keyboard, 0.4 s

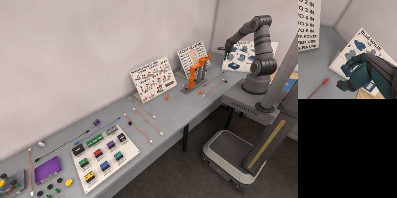R 687 604 1291, -1 100 9, 61 -6 79, 36, tips 13 15 104, 20 64 105, 5 64 105. Base. Camera 785, -7 62 78, 99 11 0

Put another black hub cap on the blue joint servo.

> a39 f39 w68 k3 q16 l1
